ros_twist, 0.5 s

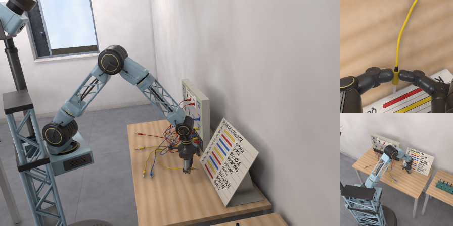R 613 -364 50, 11 10 -99, 73 67 15, 7, tips 0 -17 157, 30 117 164, 0 14 159, -30 117 164. Base. Camera -82 -1439 888, 45 81 -37, 86 -51 -7

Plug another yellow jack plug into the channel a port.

twist: {linear: {x: -0.021, y: -0.003, z: 0.015}, angular: {x: -0.02, y: -0.01, z: -0.08}}
gripper: {position: 0.000}
thumb: {thumb_x: 0.000, thumb_y: 0.000, thumb_z: 0.000}
index: {index_x: 0.000, index_y: -0.001, index_z: 0.002}
middle: {middle_x: 0.000, middle_y: 0.000, middle_z: 0.000}
ring: {ring_x: 0.000, ring_y: 0.000, ring_z: 0.000}
cmd_vel: {linear: {x: 0.000, y: 0.000}, angular: {z: 0.000}}
